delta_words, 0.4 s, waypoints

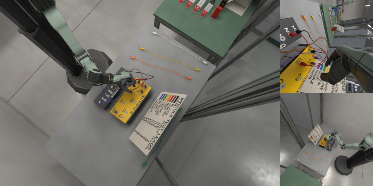R -53 1062 276, 51 70 -50, 67 4 74, 16, tips 20 32 149, 20 80 150, 8 53 89, -13 48 79. Base. Camera 1289, 0 98 22, 100 0 0

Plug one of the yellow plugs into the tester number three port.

R right 0 tipaway 0 open 1t499500500i500500500m500500500r500500500 B500500513
